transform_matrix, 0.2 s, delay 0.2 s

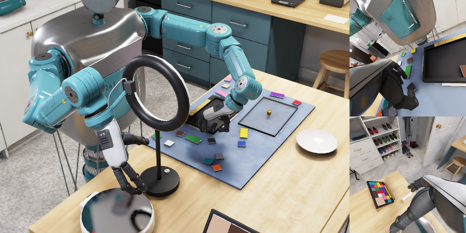R 631 -432 328, 25 61 -75, 50 -75 -44, 96, tips 15 -12 123, 21 106 124, 4 106 125. L 493 92 41, -1 2 -100, 79 62 0, 20, tips 17 -22 106, 17 -71 108, 6 -44 74. Base. Camera 1172 -1025 1010, -50 66 -57, 80 60 -1
right matrix: 0.831 0.497 0.250 0.631 0.266 -0.749 0.607 -0.432 0.489 -0.438 -0.755 0.328; gripper: 0.096; thumb: 0.015 -0.012 0.123; index: 0.021 0.106 0.124; middle: 0.004 0.106 0.125
left matrix: -0.618 0.786 -0.015 0.493 0.786 0.618 0.021 0.092 0.026 0.001 -1.000 0.041; gripper: 0.020; thumb: 0.017 -0.022 0.106; index: 0.017 -0.071 0.108; middle: 0.006 -0.044 0.074
base: 0.000 0.000 0.000

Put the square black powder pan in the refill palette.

right matrix: 0.831 0.497 0.250 0.631 0.266 -0.749 0.607 -0.432 0.489 -0.438 -0.755 0.329
left matrix: -0.685 0.729 -0.004 0.496 0.729 0.685 0.003 0.080 0.005 -0.001 -1.000 0.032; thumb: 0.016 -0.023 0.106; index: 0.016 -0.071 0.107
